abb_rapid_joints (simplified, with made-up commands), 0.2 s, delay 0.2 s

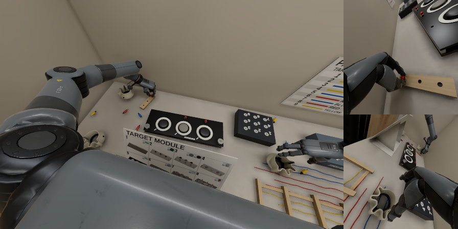R joints 45 103 -91 85 -24 64 53, 391 -469 133, 0 0 -100, 8 100 0, 96, tips 17 -13 122, 29 102 125, 6 107 125, -13 40 67. L joints 57 58 -76 59 131 -50 -78, 619 332 36, 0 0 -100, -39 92 0, 0, tips 15 -34 123, 24 -56 125, 6 -44 70, -13 -41 61. Torso joints 723. Base. Head 17 57. Camera 117 20 664, 52 16 -84, 29 -96 0
T_ROB_R: MoveAbsJ [45.2,102.6,-91.1,84.6,-24.3,63.8,52.7], v10, fine, tool0;
T_ROB_R: g_MoveTo 96.0;
T_ROB_R: Set_thumb [16.7,-12.9,121.8];
T_ROB_R: Set_index [28.6,101.8,124.9];
T_ROB_R: Set_middle [5.6,106.9,124.6];
T_ROB_R: Set_ring [-13.1,40.2,66.6];
T_ROB_L: MoveAbsJ [57.0,58.3,-76.5,59.1,131.4,-50.2,-77.7], v10, fine, tool0;
T_ROB_L: g_MoveTo 0.0;
T_ROB_L: Set_thumb [14.7,-34.2,123.0];
T_ROB_L: Set_index [24.3,-55.7,124.6];
T_ROB_L: Set_middle [5.6,-43.7,69.7];
T_ROB_L: Set_ring [-13.3,-40.8,61.4];
Set_torso [722.8];
Set_base [0.0,0.0,0.0];
Set_head [17.2,57.3];

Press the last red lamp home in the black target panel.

T_ROB_R: Set_thumb [16.6,-12.7,122.0];
T_ROB_R: Set_index [29.5,105.8,123.0];
T_ROB_R: Set_middle [5.6,107.0,124.6];
T_ROB_R: Set_ring [-13.2,40.2,66.2];
T_ROB_L: MoveAbsJ [57.1,58.5,-76.5,59.5,131.3,-50.2,-77.5], v10, fine, tool0;
T_ROB_L: g_MoveTo 0.3;
T_ROB_L: Set_thumb [20.7,-50.2,117.0];
T_ROB_L: Set_index [23.3,-38.8,117.4];
T_ROB_L: Set_middle [5.6,-43.7,65.4];
T_ROB_L: Set_ring [-13.3,-41.8,57.5];
